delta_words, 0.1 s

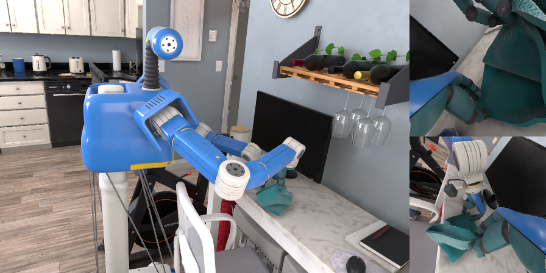R 358 613 1116, -3 100 -9, 24 9 97, 2, tips 14 36 125, 20 52 126, 4 53 126. L 356 720 1247, 4 100 0, -99 4 -11, 30, tips 15 -25 124, 21 -69 125, 4 -71 125. Base. Camera 1654, 2 35 94, 100 -6 0

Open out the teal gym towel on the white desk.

R close 2t505534485i499479490m501488494 L right 0 close 2t500502500i500499500m500500501 B500500500
